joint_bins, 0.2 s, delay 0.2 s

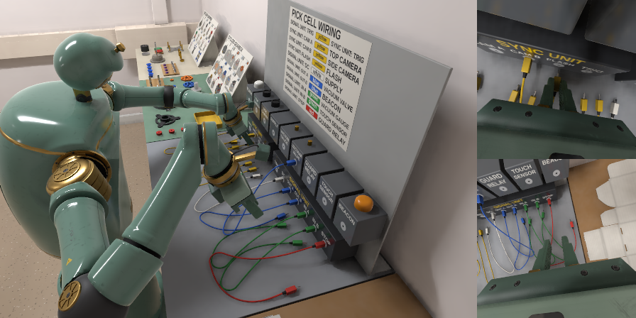R joints 118 84 -73 126 128 -114 79, 455 -379 257, 50 0 -87, 0 -100 0, 22. L joints 79 35 -66 99 79 -103 89, 629 172 53, 50 0 -87, 0 -100 0, 12. Torso joints 228. Camera 281 -844 742, 23 78 -58, 96 -29 0

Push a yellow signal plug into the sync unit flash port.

128 128 128 128 128 128 128 50 129 127 129 124 128 130 125 0 128
